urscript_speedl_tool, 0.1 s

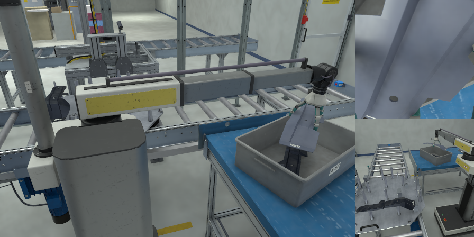R 643 613 1127, -7 100 1, 81 7 -58, 142, tips 0 -85 144, 68 40 147, -74 44 142. Camera 890, 0 47 88, 100 0 0

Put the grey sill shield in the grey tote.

speedl(in_tool([-0.005, 0.006, 0.104, 0.04, -0.01, 0.00]), a=5)
rq_move(10)
set_thumb([0.000, 0.000, 0.000])
set_index([0.000, 0.000, 0.000])
set_middle([0.000, 0.000, 0.000])
